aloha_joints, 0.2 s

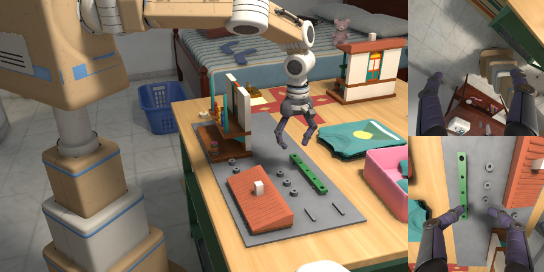R joints 95 70 -126 72 -60 11 -45, 324 -589 905, 0 1 -100, -77 64 1, 44, tips 0 -30 146, 0 30 147. L joints 122 44 -110 113 -83 21 -114, 358 307 1109, 0 0 -100, 0 -100 0, 126, tips 0 75 146, 0 -74 147. Torso joints 598. Base. Camera -569 -993 1457, 68 56 -47, 61 -79 -7
[2.130, 0.774, -1.928, 1.980, -1.454, 0.371, -1.982, 1.00, 0.000, 0.075, 0.146, 0.000, -0.074, 0.147, 1.654, 1.214, -2.201, 1.257, -1.040, 0.200, -0.792, 0.35, 0.000, -0.030, 0.146, 0.000, 0.030, 0.147, 0.598, 0.000, 0.000, 0.000]

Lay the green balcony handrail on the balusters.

[2.131, 0.774, -1.928, 1.980, -1.455, 0.372, -1.983, 1.00, 0.000, 0.075, 0.146, 0.000, -0.074, 0.147, 1.559, 1.153, -2.175, 1.110, -0.991, 0.260, -0.841, 0.35, 0.000, -0.031, 0.146, 0.000, 0.030, 0.147, 0.598, 0.000, 0.000, 0.000]
